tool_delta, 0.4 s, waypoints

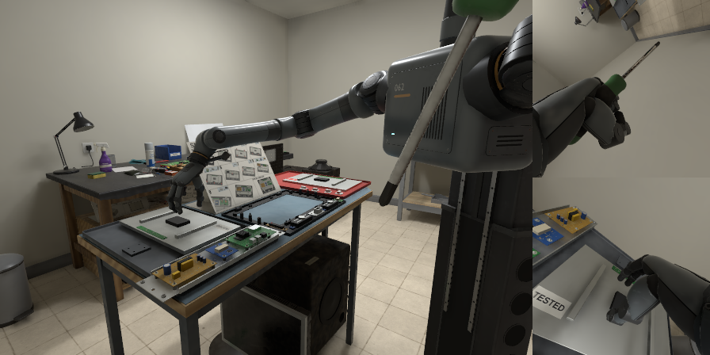R -248 280 866, 0 100 0, -65 0 -76, 61, tips 17 8 124, 27 86 125, 6 86 125, -13 40 66. L 48 -84 99, -78 12 -61, 60 -13 -79, 0, tips 23 -35 94, 25 -44 66, 6 -38 66, -13 -38 60. Base. Camera 370, 0 22 98, 100 1 0

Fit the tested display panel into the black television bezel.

R456511518499499497501t500500500i500499500m500500500r500500499 L500500500500500500500t500499500i500499498m500501494r500500500 B500500500
